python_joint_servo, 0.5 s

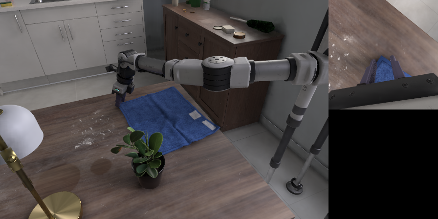R joints 18 86 93 42 98 68 157, 835 -481 769, 25 -20 -95, -62 -78 0, 34. Torso joints 562. Camera 914 356 1321, -26 -76 -60, -94 35 -3
arm.servo_j([0.312, 1.494, 1.617, 0.738, 1.717, 1.184, 2.733])
arm.gripper.move(0.034)
torso.move(0.562)

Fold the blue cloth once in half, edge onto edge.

arm.servo_j([0.313, 1.486, 1.622, 0.735, 1.722, 1.173, 2.731])
arm.gripper.move(0.024)
